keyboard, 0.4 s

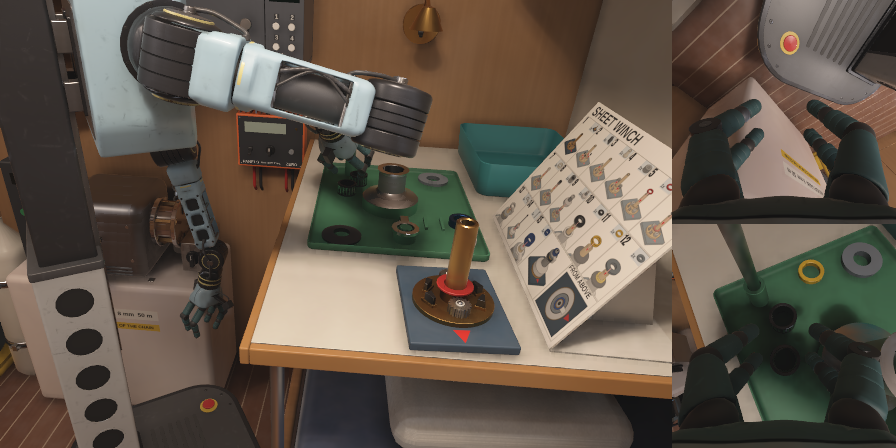R 53 411 1055, 31 76 56, 87 0 -49, 51, tips 19 -33 131, 19 34 131, -19 33 131, -19 -33 131. L -320 895 1058, -18 98 -8, -60 -18 -78, 46, tips 19 31 131, 19 -31 131, -19 -31 131, -19 31 131. Base. Camera 1358, 2 47 88, 100 -5 0

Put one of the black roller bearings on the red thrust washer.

R> s1 x1
